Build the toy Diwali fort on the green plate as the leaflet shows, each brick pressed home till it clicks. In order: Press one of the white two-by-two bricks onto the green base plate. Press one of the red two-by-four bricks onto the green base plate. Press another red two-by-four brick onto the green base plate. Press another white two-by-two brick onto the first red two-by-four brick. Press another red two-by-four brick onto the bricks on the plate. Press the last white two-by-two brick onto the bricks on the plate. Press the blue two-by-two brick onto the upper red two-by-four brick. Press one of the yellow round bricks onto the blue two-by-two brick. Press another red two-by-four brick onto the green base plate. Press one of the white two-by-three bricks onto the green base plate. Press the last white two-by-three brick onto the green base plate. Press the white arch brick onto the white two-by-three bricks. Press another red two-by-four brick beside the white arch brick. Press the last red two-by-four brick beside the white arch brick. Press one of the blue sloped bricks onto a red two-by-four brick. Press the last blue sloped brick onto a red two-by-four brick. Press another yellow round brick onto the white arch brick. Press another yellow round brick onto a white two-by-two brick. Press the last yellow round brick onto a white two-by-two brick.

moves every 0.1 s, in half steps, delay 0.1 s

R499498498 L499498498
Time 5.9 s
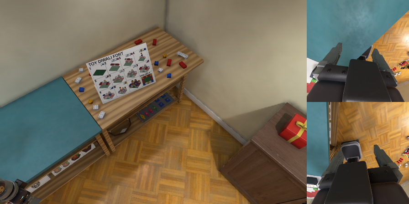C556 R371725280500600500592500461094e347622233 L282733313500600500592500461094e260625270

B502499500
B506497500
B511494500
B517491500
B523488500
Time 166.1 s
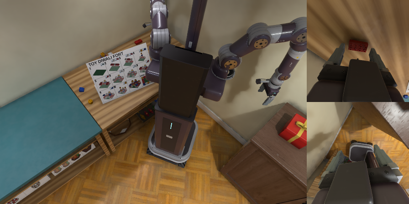C556 R679752428500600500497500400094e662627430 L508773596499600500489500401077e510665548

hold
L497498499
hold
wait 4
L497498497
hold
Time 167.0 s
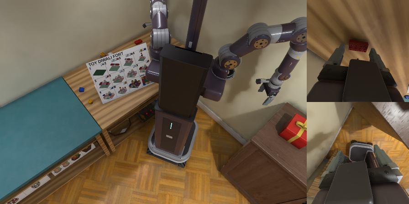C556 R679752428500600500497500400094e662627430 L508773596500600500489500401077e510665548

hold
hold
L501510497499498498500
L500522496
L499528496500498500500
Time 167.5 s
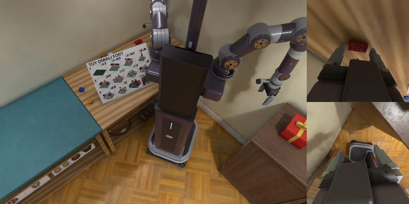C556 R679752428500600500497500400094e662627430 L508775595500600500490500401077e510666548

L499526498
L499518498
L499510498
hold
hold
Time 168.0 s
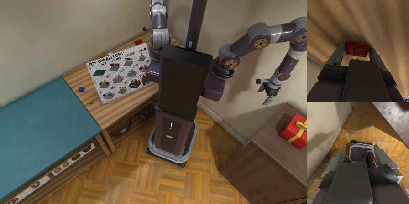C556 R679752428500600500497500400094e662627430 L507780595500600500490500400077e510672548

L499498498500500500460
L499498498500500500460
L497498499500500500460
L497498499500500500490
L499498498502500499490
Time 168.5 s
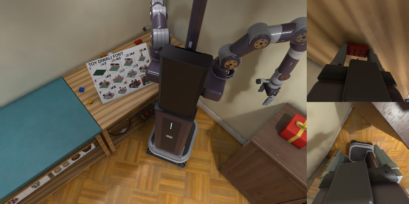C556 R679752428500600500497500400094e662627430 L507780595500600500490500400062e510672548

L499500498502500499490
L500500500500500500500
hold
hold
L497498499
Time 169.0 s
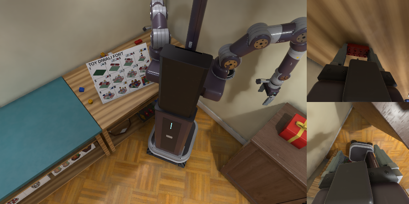C556 R679752428500600500497500400094e662627430 L508780595500600500490500400062e510672548

hold
hold
hold
L493490494
L484480485500498500500
L464474471500492500500
